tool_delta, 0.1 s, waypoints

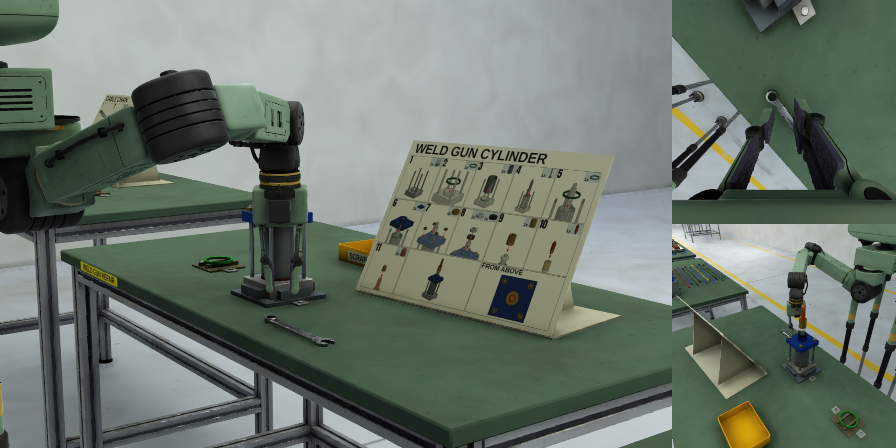R -86 336 1473, 1 100 3, 100 -1 2, 25. Base. Camera 408, 0 17 99, 100 0 0

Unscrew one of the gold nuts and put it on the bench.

R517498482500503555494 B500500500
